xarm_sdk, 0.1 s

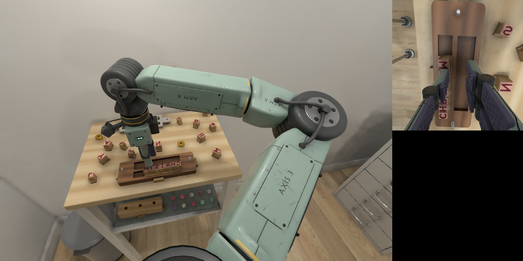R 584 61 65, 0 0 -100, 100 6 0, 24. Base. Camera 237 -16 477, 72 -14 -68, -19 -98 0
arm.set_servo_cartesian([584.4, 61.5, 65.5, 180.0, 0.1, 93.2])
arm.set_gripper_position(169)
base.move(0.0, 0.0, 0.0)

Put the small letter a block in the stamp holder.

arm.set_servo_cartesian([617.2, 42.6, 67.9, 179.9, 0.0, 96.1])
arm.set_gripper_position(179)
base.move(0.0, -0.2, 0.0)
